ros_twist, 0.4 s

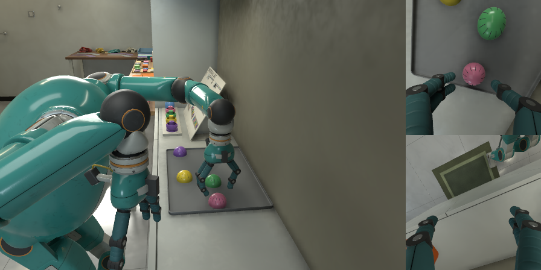R 250 -481 168, 0 0 -100, 36 93 0, 126, tips 0 -75 146, 12 74 147, -12 74 147. L 462 -165 63, 0 0 -100, 98 21 0, 63, tips 0 40 145, 12 -40 146, -12 -40 146. Base. Camera 301 -908 543, 14 91 -38, 99 -14 2

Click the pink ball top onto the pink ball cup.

right_twist: {linear: {x: 0.000, y: 0.000, z: 0.000}, angular: {x: 0.00, y: 0.00, z: 0.00}}
right_gripper: {position: 0.126}
right_thumb: {thumb_x: 0.000, thumb_y: 0.000, thumb_z: 0.000}
right_index: {index_x: 0.000, index_y: 0.000, index_z: 0.000}
right_middle: {middle_x: 0.000, middle_y: 0.000, middle_z: 0.000}
left_twist: {linear: {x: 0.003, y: 0.000, z: -0.026}, angular: {x: 0.00, y: 0.00, z: 0.00}}
left_gripper: {position: 0.064}
left_thumb: {thumb_x: 0.000, thumb_y: 0.000, thumb_z: 0.000}
left_index: {index_x: 0.000, index_y: 0.000, index_z: 0.000}
left_middle: {middle_x: 0.000, middle_y: 0.000, middle_z: 0.000}
cmd_vel: {linear: {x: 0.000, y: 0.000}, angular: {z: 0.000}}
